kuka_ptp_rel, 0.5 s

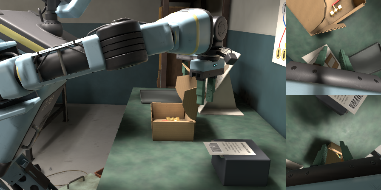R joints 138 19 -99 64 -73 95 91, 616 -135 1025, 0 0 -100, -72 -69 0, 38. L joints 134 25 -90 66 99 -100 85, 622 190 1024, 0 0 -100, -70 72 0, 35. Torso joints 368. Base. Camera 422 -941 1253, 1 97 -26, 100 0 1

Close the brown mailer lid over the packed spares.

R: PTP_REL {A1 -0.14, A2 -6.72, A3 0.90, A4 -2.26, A5 0.83, A6 -0.19, A7 4.52}
R: GRIP(55.1)
L: PTP_REL {A1 0.47, A2 -5.21, A3 -0.32, A4 1.03, A5 1.62, A6 0.95, A7 6.32}
L: GRIP(54.6)
